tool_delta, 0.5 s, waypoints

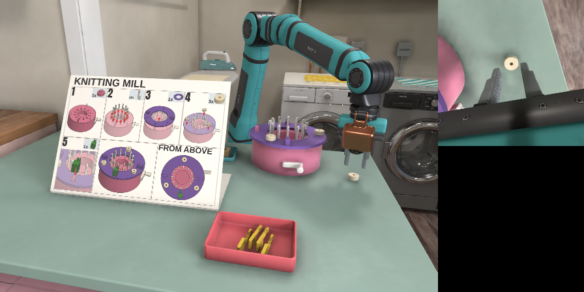R 367 345 807, 0 100 0, 89 0 -46, 32. Camera 399, 0 35 94, 100 -1 0

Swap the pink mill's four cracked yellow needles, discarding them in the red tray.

R499501533500500500500
